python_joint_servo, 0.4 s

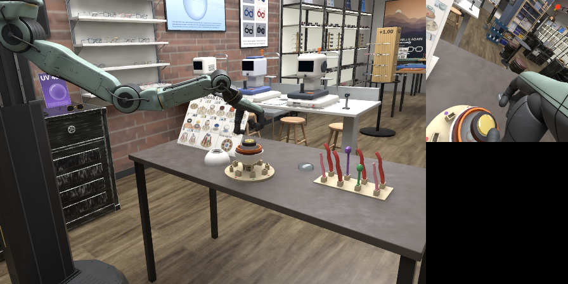R joints -29 50 54 15 -67 -22, 738 450 973, 3 4 -100, 63 77 5, 29, tips 22 23 128, 22 90 130, 8 52 88, -14 48 79. Torso joints 665. Base. Camera 1188 -699 1314, -46 84 -29, 88 47 -4
arm.servo_j([-0.514, 0.874, 0.948, 0.259, -1.174, -0.387])
arm.gripper.move(0.029)
arm.move_thumb(0.022, 0.023, 0.128)
arm.move_index(0.022, 0.090, 0.130)
arm.move_middle(0.008, 0.052, 0.088)
arm.move_ring(-0.014, 0.048, 0.079)
torso.move(0.665)
base.move(0.000, 0.000, 0.000)

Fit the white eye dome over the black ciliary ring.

arm.servo_j([-0.514, 0.880, 0.963, 0.257, -1.197, -0.380])
arm.gripper.move(0.030)
arm.move_middle(0.008, 0.052, 0.089)
